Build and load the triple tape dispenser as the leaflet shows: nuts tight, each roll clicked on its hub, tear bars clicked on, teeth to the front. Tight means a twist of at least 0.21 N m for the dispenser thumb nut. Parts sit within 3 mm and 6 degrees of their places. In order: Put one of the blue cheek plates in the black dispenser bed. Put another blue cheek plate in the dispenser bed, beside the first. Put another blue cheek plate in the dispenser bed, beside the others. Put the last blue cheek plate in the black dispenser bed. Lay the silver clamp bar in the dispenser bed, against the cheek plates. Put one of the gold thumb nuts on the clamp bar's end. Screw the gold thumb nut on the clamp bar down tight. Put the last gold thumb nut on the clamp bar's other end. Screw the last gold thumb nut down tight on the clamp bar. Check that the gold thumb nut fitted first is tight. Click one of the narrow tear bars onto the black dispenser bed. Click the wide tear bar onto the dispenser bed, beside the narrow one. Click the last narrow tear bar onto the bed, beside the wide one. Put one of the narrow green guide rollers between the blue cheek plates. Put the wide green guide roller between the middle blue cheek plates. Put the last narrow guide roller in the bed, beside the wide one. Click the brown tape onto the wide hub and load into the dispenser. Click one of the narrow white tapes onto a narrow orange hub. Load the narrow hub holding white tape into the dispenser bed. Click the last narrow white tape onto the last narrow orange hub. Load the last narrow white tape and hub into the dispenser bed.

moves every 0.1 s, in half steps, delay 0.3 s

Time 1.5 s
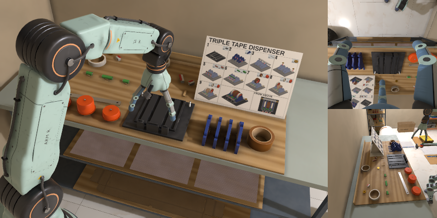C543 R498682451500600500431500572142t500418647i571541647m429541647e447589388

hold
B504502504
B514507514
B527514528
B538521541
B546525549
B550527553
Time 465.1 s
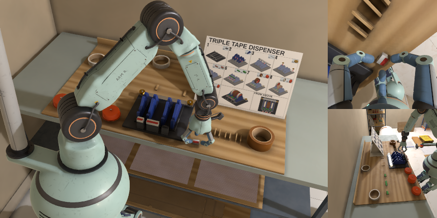C543 R542749470496600504493503400040t500472632i524514633m476514633e501611459

hold
hold
hold
hold
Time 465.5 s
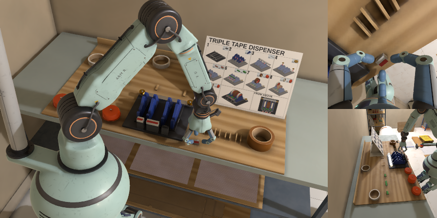C543 R542749470499600500506500400040t500472632i524514633m476514633e500611461

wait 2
R499500497500504500500
R499502496501510498500
R500504494501516498500
R498506493500520500500
R498508495500518500500
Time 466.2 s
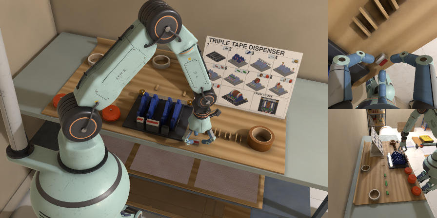C543 R542749470500600500504500400040t500472632i524514633m476514633e500611460

R499510496500512500500
R501512498500506500500
R501514498
R500512500
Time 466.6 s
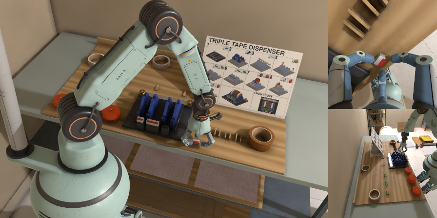C543 R542751468500600500491500400040t500472632i524514633m476514633e501611460

hold
R500502500
hold
hold
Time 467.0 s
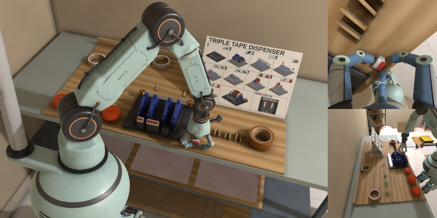C543 R542753468500600500489500401040t500472632i524514633m476514633e502613461

hold
R499502502
R499504502
R499504502
R499506502
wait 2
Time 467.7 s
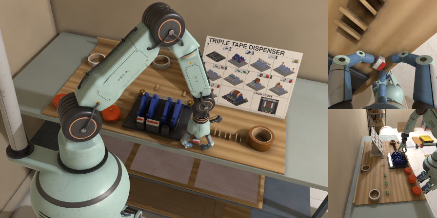C543 R542754468500600500489500401040t500472632i524514633m476514633e503613461

hold
Rt500505501i495497500m505497500
hold
Ri495497499
Rt500503500i495497500m505497500
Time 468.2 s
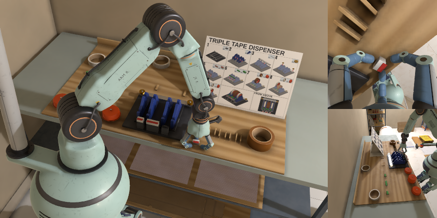C543 R542755468500600500489500401040t500472632i524514633m476514633e503614461

Rt500503500i495497500m505497500
Rt500503500i495497500
Rt500504500i495497500m505497500
Rt500504500i495497500m505497500
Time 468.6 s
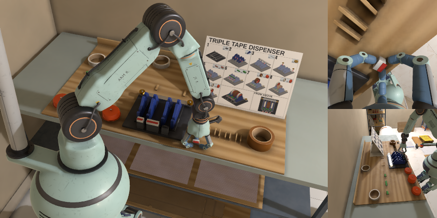C543 R542755468500600500489500401029t500477633i519511633m481511633e503614461

Rt500499499i500500499
Rt500501498i497498498m502499498
Rt500504497i495497496m504498496
Rt500506497i494496496m504498496
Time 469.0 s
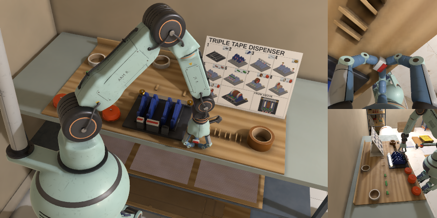C543 R542755468500600500489500401020t500480634i514508634m486508633e503614461

hold
Ri496495497m503497498
hold
hold
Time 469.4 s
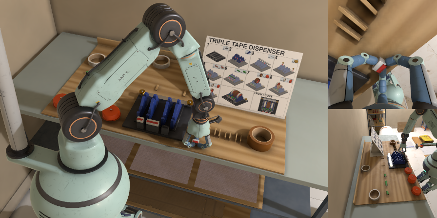C543 R542755468500600500489500401017t500480632i513508632m488508632e503614461

R500488500
R500474500
R498460499
R496454501m502496498
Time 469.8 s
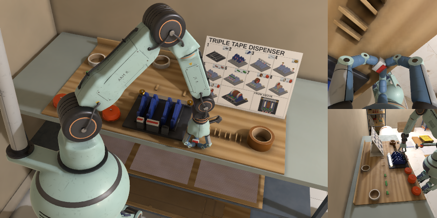C543 R542755468500600500489500401016t500480632i512508632m489508632e503614461

R488456504
R478462507500502500500
R469468510
R461474514
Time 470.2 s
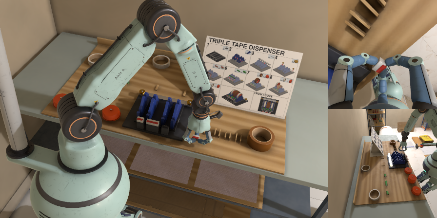C543 R541747468500600500489500401016t500480632i512508632m489507632e498609459

R457474515499502497500
R456474512i498495498m501496499
R456476510
R457480513500500500500
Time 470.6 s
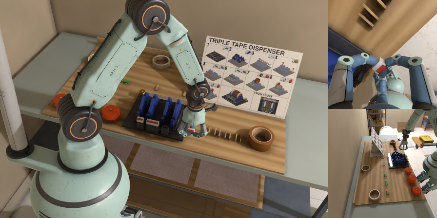C543 R535739471501600500488500401016t500480632i512508632m489507632e490602459

R455486514
R451494515
R448500516
R452504517500500500500
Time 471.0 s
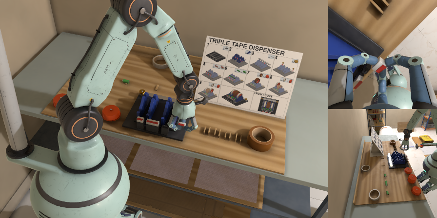C543 R525734473503600500487500401016t500480633i512508632m489507632e481597459

R459516513
R469526510
R482526504
R493520502
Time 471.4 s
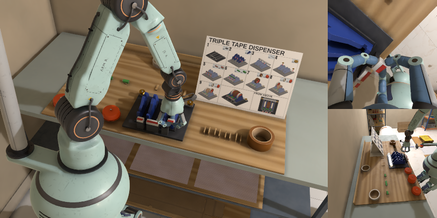C543 R514734477503600499487500401016t500480633i512508632m489507632e475594460

R498512499
R500504500
hold
hold
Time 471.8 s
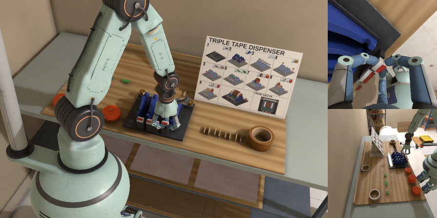C543 R510739478503600499487500401016t500480633i512507632m489507632e477596463

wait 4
R500500500499498502500
R498502499501496503500
R498502499501496503500
R500500500501496503500
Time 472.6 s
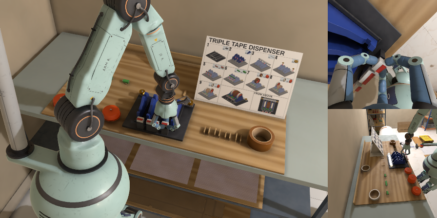C543 R510739478503600500487500401016t500480633i512507632m489507632e477597463

R500502500501496503500
R500502500501496503500
hold
hold
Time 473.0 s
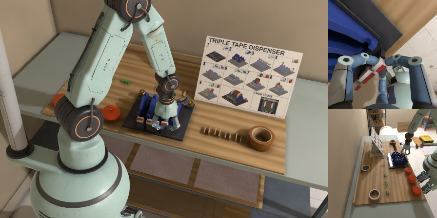C543 R510740478501600500490500400016t500480633i512507632m489507632e478597463

hold
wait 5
R501502498
hold
hold
